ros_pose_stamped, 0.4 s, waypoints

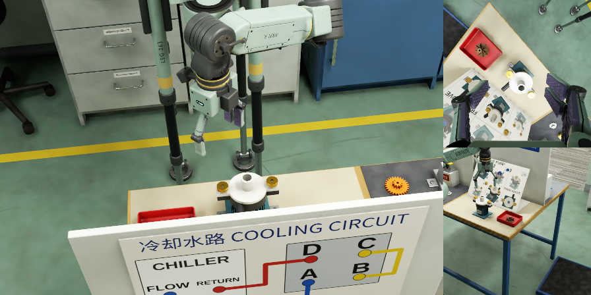R 663 -52 238, 0 0 -100, -67 74 0, 97. Camera 1504 -140 1115, -67 8 -73, 17 98 -5
pose: {position: {x: 0.6630, y: -0.0518, z: 0.2378}, orientation: {x: -0.360, y: 0.933, z: 0.000, w: 0.000}}
gripper: {position: 0.0970}

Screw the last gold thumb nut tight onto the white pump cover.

pose: {position: {x: 0.6598, y: -0.0518, z: 0.2428}, orientation: {x: -0.360, y: 0.933, z: 0.001, w: 0.002}}
gripper: {position: 0.1200}
